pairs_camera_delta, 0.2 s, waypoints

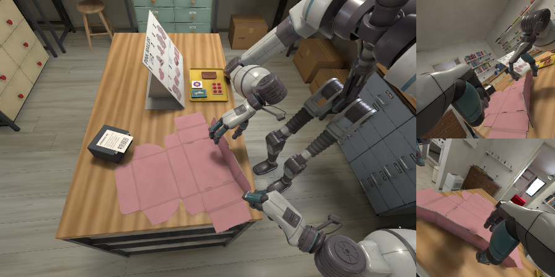R 72 -4 821, -24 60 76, -90 15 -40, 66, tips 21 15 153, 29 101 154, 6 101 155. L 123 185 621, -57 6 82, 54 78 32, 0, tips 30 -54 100, 26 -60 154, 8 -54 93. Base. Camera 1574, 6 -56 -83

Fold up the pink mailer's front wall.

R: position x=-6 y=+14 z=+19 rotation rx=+0.3 ry=-0.1 rz=-0.1 grip=+1 thumb thumb_x=+0 thumb_y=+0 thumb_z=+0 index index_x=+0 index_y=+0 index_z=+0 middle middle_x=+0 middle_y=+0 middle_z=+0 | L: position x=+0 y=+0 z=+0 thumb thumb_x=+0 thumb_y=+0 thumb_z=+0 index index_x=+0 index_y=+0 index_z=+0 middle middle_x=+0 middle_y=+0 middle_z=+0 | base forward=+0 left=+0 turn_left=+0.0
